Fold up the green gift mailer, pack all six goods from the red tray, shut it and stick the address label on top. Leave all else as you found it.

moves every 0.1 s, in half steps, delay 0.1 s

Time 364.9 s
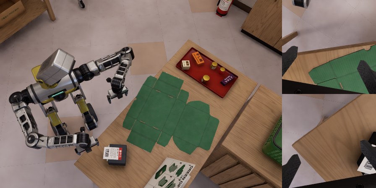C564 R442885333500600500587500549110e373850335 L484880419500600500587500549110e497847486

hold
R500496500 L500496500
R500488500e500488500 L500488500e500488500
R500476500e500476500 L500476500e500476500
R500466500e500464500 L500466500e500466500
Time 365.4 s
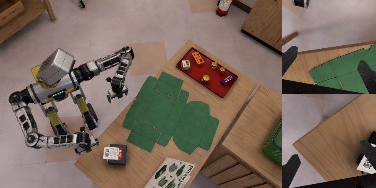C564 R442883333500600500587500549110e373849335 L484878418500600500587500549110e497846486

R500456500e500458500 L500456500e500456500
R500448500e501454502 L500450500e498448501
R500454500e501458502 L500454500e498452501
R500464500e500464500 L500462500e500462500
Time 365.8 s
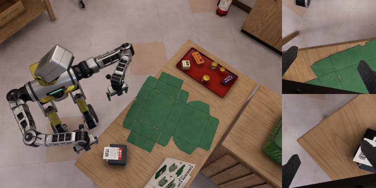C564 R442873333500600500587500549110e373840335 L484869419500600500587500549110e497836486

R500464500e500462500 L500462500e502464499
R500460500e500458500 L500460500e502460499
R500454500e500454500 L500456500e500454500
R500454500e500454500 L500454500e500454500
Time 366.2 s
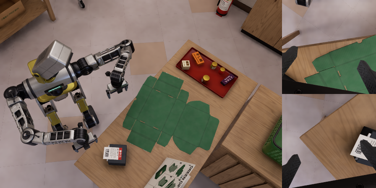C564 R442865333500600500587500549110e373831335 L484860419500600500587500549110e497828486

R500454500e500454500 L500452500e500454500
R500456500e500456500 L500456500e500456500
R500458500e500458500 L500460500e500458500
R500458500e500458500 L500458500e500458500
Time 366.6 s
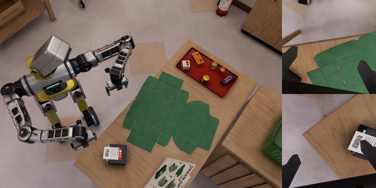C564 R442855333500600500587500549110e373821335 L484850419500600500587500549110e497818486

R500458500e500458500 L500458500e500458500
R500458500e500458500 L500458500e500458500
R500458500e500458500 L500458500e500458500
R500462500e500460500 L500462500e500462500
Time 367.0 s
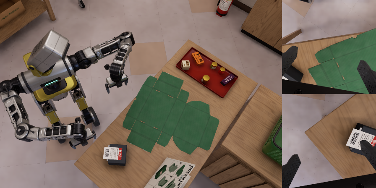C564 R442846333500600500587500549110e373812335 L484841419500600500587500549110e497809486

R500470500e499466498 L500470500e502470499
R500482500e499476498 L500482500e502482499
R500492500 L500492500e502494499
hold
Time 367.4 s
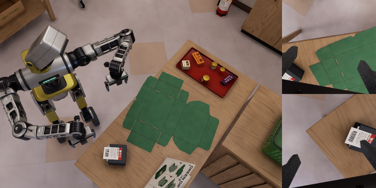C564 R442840333500600500587500549110e373805335 L484836419500600500587500549110e497802486

hold
hold
hold
B500500497
B500500490
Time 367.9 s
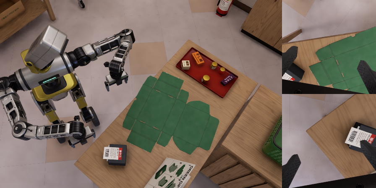C564 R442840333500600500587500549110e373805335 L484835419500600500587500549110e497802486

B500500481
B500500471
R499500498 L499500498 B500500461
R497500499 B500500453
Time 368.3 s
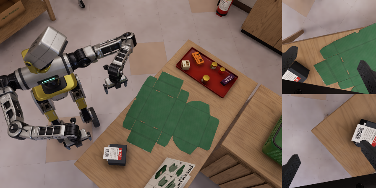C564 R435840329500600500590500543110e368805336 L482835411500600500590500543110e499802480

R497500499 L499500498 B500500445
B500500438
B500500432
B500500427
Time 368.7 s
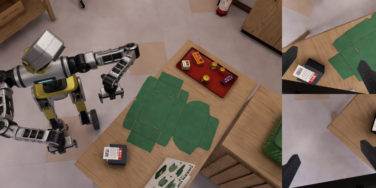C564 R415840320500600500596500527110e351805338 L476836393500600500596500527110e505801459

B500500423
R498500501 B500500420
L497500499 B500500418
B500500418
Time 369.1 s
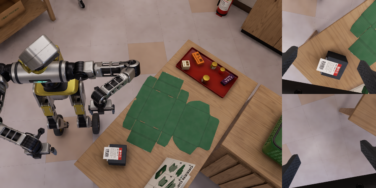C564 R387840314500600500600500504110e329805346 L463836371500600500600500504110e506801429

B500500419
B500500422
B500500425
B500500429
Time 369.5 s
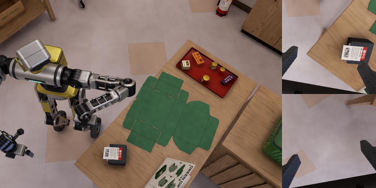C564 R358840315500600500598500480110e309805360 L445836352500600500598500480110e501801398

B500500434
B500500441
L503498501 B500500449
R502500499 B500500457
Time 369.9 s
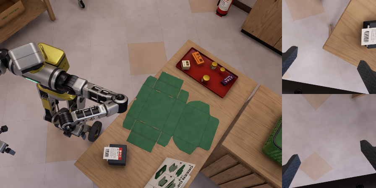C564 R335840321500600500592500462110e295805375 L428836341500600500592500462110e491801374

B500500466
B500500475
B500500485
R502498499 L503502501
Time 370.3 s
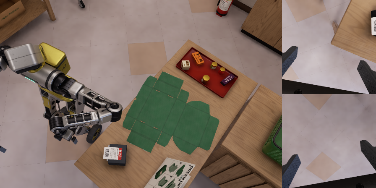C564 R324840325500600500588500453110e289805384 L419835336500600500588500453110e483801362

B495500500
R502500499 L502500499 B488500501
B479500502
B472500502
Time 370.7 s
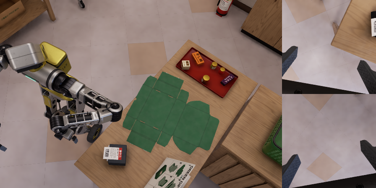C564 R326840328500600500588500453110e290805387 L420836339500600500588500453110e484802363

B464500503
B457500504
B451500504
B445500505
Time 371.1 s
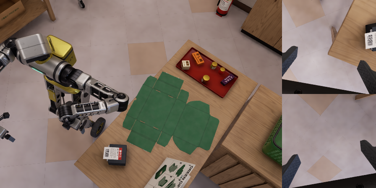C564 R335840342500600500589500454110e297805399 L429836354500600500589500454110e491802377

B440499505
B436499506
B433500506
B430500506
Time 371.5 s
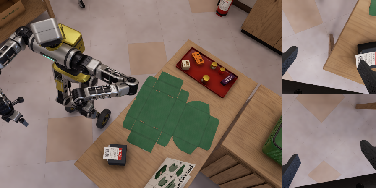C564 R348840365500600500589500455110e309805420 L442835378500600500590500455110e504802402

B429500506
B429499506
B429499506
B430500506
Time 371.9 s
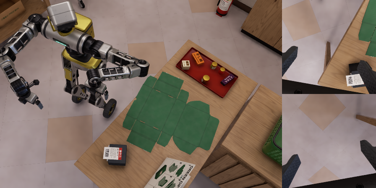C564 R364840391500600500590500457110e324805446 L458835407500600500590500457110e519802431

B432500506
B435500506
B439499506
B444499505
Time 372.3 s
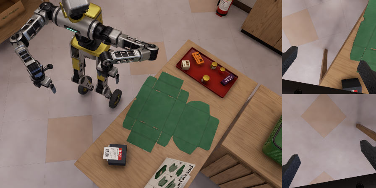C564 R378840417500600500591500459110e337805471 L472835434500600500591500459110e532802460

B450500505
B456500504
B463500503
B471500502
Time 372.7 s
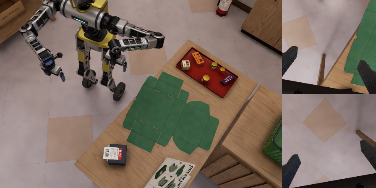C564 R388840435500600500592500460110e347805490 L481835454500600500592500460110e542802482

B478500502
B486500502
hold
B500500503
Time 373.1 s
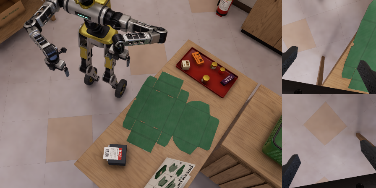C564 R392840443500600500592500460110e352805499 L485835462500600500592500461110e547802492

B503500509
B506500518
B509500526
R502500499 B511500534
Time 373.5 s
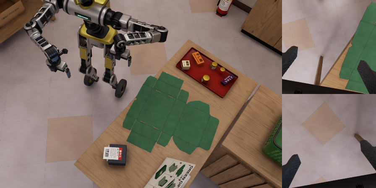C564 R395840440500600500593500464110e353805496 L488835462500600500593500464110e548802494

R501500497 B513501541
L501500502 B515501547
R502500499 L503500501 B517501553
B520501559
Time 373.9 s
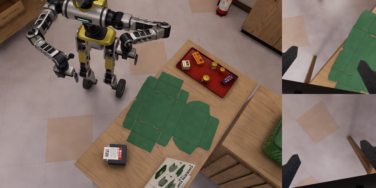C564 R409840430500600500597500476110e359805481 L498835464500600500597500476110e553803502

B522501565
R502500499 B523501570
B524502574
L501500502 B526502577
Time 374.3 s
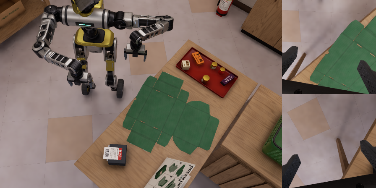C564 R432840418500600500600500496110e372805460 L512835469500600500600500496110e559803517

B527502580
B527502583
B527502584
R503500501 B528502584
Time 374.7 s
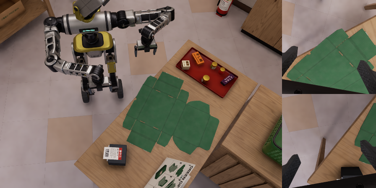C564 R463840411500600500598500520110e394805437 L528835480500600500598500520110e562803537

B528502584
B528502583
B527502582
L501500502 B526502580
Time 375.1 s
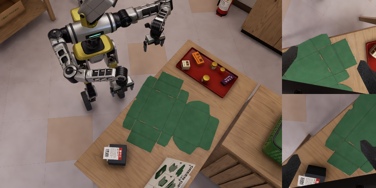C564 R496840411500600500590500544110e423805419 L542835494500600500590500544110e560803558

R498500501 B525502577
B524502573
B523502568
B521501563
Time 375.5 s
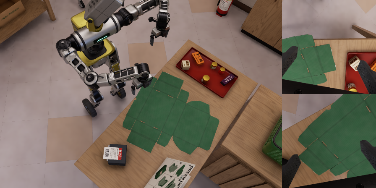C564 R524840419500600500578500563110e452805410 L550835510500600500578500563110e553804576

B519501558
B517501552
L500500500 B515501545
R499500498 B513500538
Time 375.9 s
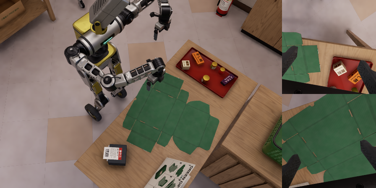C564 R544840428500600500566500575110e475805407 L554835522500600500566500575110e546804589

L499500498 B510500531
B508500524
B505500516
L499500498 B503500508
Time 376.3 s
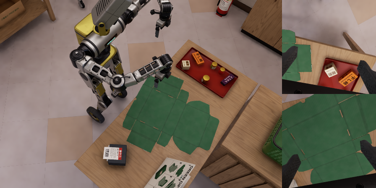C564 R553840434500600500559500580110e488805407 L555835529500600500559500581110e540803595

R497500499 L499500498
hold
hold
hold
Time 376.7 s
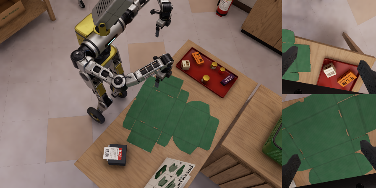C564 R554840434500600500559500581110e490805407 L556835529500600500559500581110e540802596

R497518469505528492490e476500464
R494538440509558486480e450516436
R492548424513570482500
R495550427513570484490
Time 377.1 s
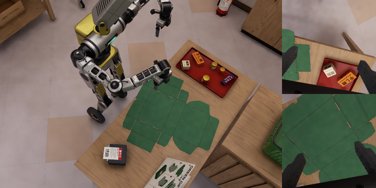C564 R553845426507600503578492562090e485806400 L556835529500600500559500581110e540802596

R495546425515570483500
R491546420515570483490
R490544418515570483500
R493540421516568485490
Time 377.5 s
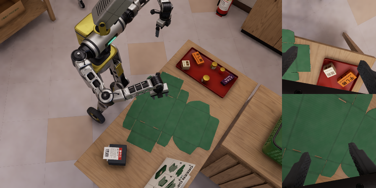C564 R551856410522597506596477513070e472815389 L556835529500600500559500581110e540802596

R493538421516568485500
R491540420518568485490
R491542420517568483500
R493544421517568483490
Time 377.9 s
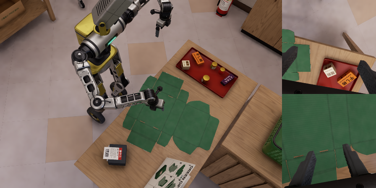C564 R550864393536593504587468462050e461822382 L556835529500600500559500581110e540802596

R494544423519568482500
R494544423521568481490
R492540424521568481500
R490540423522566479490
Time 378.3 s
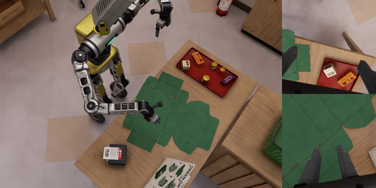C564 R548874376548588496552468421030e451828380 L556835529500600500559500581110e540802596

R491542422521564477500
R493546419523564476490
R496546422523564476500
R501546425522564474490
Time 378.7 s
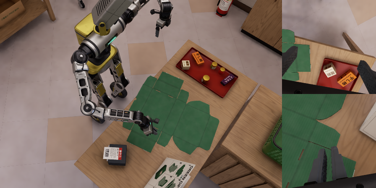C564 R547883359557581485503479402010e445835380 L556835529500600500559500581110e540802596

R513552433523562472500
R522556445523558470500
R516538470514536480500
R507512491
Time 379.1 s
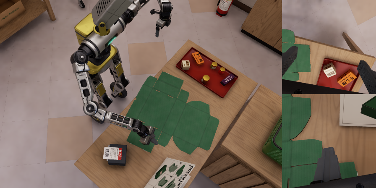C564 R550894346563573472459499409000e447842384 L556835529500600500559500581110e540802596

R502500499500502500500
hold
hold
hold
L502500499
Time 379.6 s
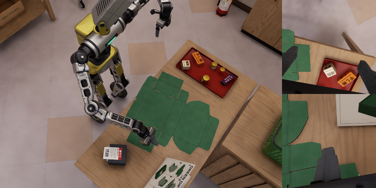C564 R550895345563572470457500410000e448843385 L556835529500600500559500581110e540802596

L507504495497498499500
L514508491495494498500
L523510487492490495500
L532514483487488494500
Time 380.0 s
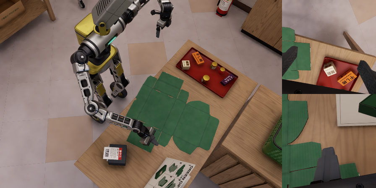C564 R550895345563572470457500410000e449843385 L557836528501600498557501582110e540803596

L539516479484486493500
L548520475483484489500
L556524472482480487500
L564526471480480486500
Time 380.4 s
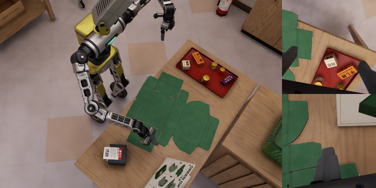C564 R550895345563572471457500410000e449843385 L566840524507599488548507587110e540806596

Re499500498 L572528470477478485500e504530499
L578532470476478481500e506536493
L584532468477478479500e507534495
L588536468476478477500e507538491
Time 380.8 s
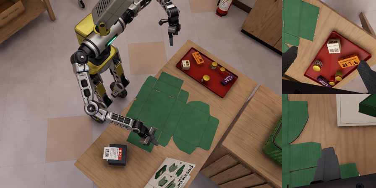C564 R550895345563572471457500410000e448844385 L581846518521594475535517592110e541812596

L592536467475480475500e507538491
L590542466477484473500e509536486
L586542463478488470500e511536483
L580542458479494467500e512534480
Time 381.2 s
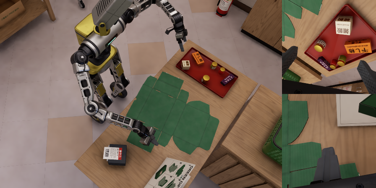C564 R550895345563572471457500410000e448844385 L600855511541584464526527593110e543820593

L574540452480500465500e511538479
L564534443481506462500e515534473
L551526433485514456500e516534470
R500500500 L539512423488524451500e516534468
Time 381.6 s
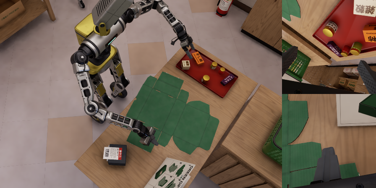C564 R550895345563572470457500410000e448843385 L615863501559566454532533589110e545828588

L523496414491532450500e517530466
L508482409496538446500e519522465
L491472405501544442500e518522463
L477468400505550440500e518518463
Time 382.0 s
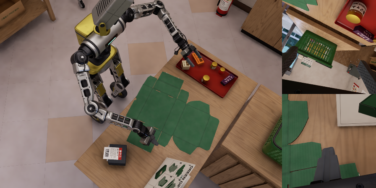C564 R550895345563572470457500410000e448844385 L621864484567539436561521576110e549834581

L462470401509552439500e521512460
L448476402511554440500e521508460
L434486407516556440500
L425498415519556439500
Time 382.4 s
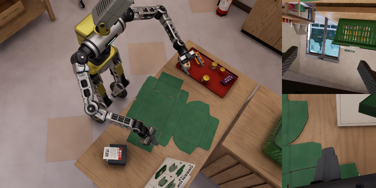C564 R550895345563572470457500410000e448844385 L614858462550517415587483547110e554837573

L420514426524558439500e518500459
L418530437530558444500e518496459
L423548450533556447500
L430560463535554446500
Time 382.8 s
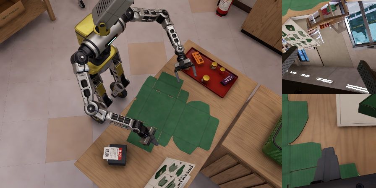C564 R550894345563572470457500410000e448843385 L597860446517519403580440503110e558837564

L440566478538552447500e517490459
L452572493541550450500e515490460
L468576506543546451500e514486463
L485572517543542451500e514482463
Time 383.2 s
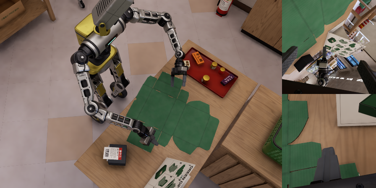C564 R550895345563572471457500410000e448844385 L584874440491544411544421457110e561835555

L501568525545538455500e512482463
L514562531546534457500e511480466
L526552535544530458500e509480469
L536542538543526460500e507482469
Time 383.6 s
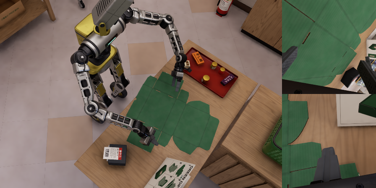C564 R550895345563572470457500410000e448844385 L583889445489574434501433425110e564832547

L544530541541520463500e506482472
L547520540538516464500e506482476
L546512536535514467500e504486477
L545506534532512471500
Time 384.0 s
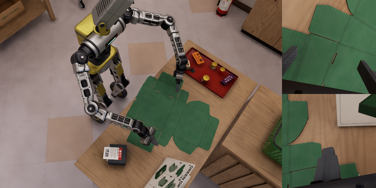C564 R550895345563572470457500410000e448844385 L592896454504592460472463412110e565828541

L544500530527510475500
L540496525524508478500
L534492521518506480500
L526494518515504483500
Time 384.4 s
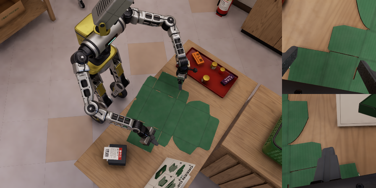C564 R550895345563572470457500410000e448843385 L601897461519596479460488409110e566825537

L520494514511502489500
L513496506506502493500
L505498502503500497500
hold
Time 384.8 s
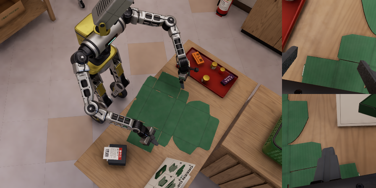C564 R550895345563572471457500410000e448843385 L606895463528595486457500410110e566823536

hold
R504520499499500498500 L501520497500500500460
R505542496 L500542496500500500460
R506552498499500498500 L502552493500500500460
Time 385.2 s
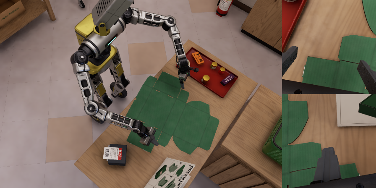C564 R550896345563572470457500410000e449844385 L606897463528595487458500409098e566824535

R506546498499500496500 L503548490500500500460
R504544500499500496500 L503546492500500500460
R503544501499500496500 L502544493500500500470
R501534504 L499536496
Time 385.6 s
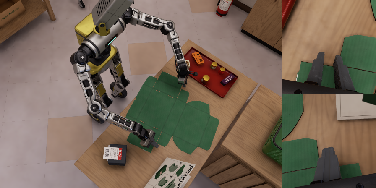C564 R551907345564570470457501410000e452848389 L606907462528595487458500409018e565829531

R498524507 L495526498
R495512521 L480512488
R490506536501500502500 L469502482
R479504545503502507500 L463502486500504500500
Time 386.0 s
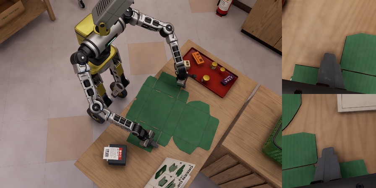C564 R551912347565569469457500410000e453850391 L605913461528595487458500409000e564832529

R466506545507504512500 L468500501498506501500
R448504548512508519500 L470502511498508501500
R433502549513510523500 L471504520501510502500
R428502547514512525500 L469504525501512502500
